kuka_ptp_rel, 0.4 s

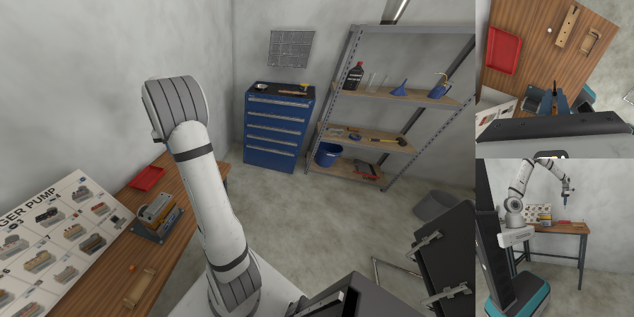R joints 19 22 91 0 67 22, 572 -175 1046, 0 1 -100, -65 -76 0, 9. Torso joints 455. Base. Head -51 40. Camera -22 84 1496, 48 -59 -64, -77 -63 0

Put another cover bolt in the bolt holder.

PTP_REL {A1 6.34, A2 12.74, A3 -15.88, A4 0.02, A5 3.15, A6 4.37}
GRIP(0.0)
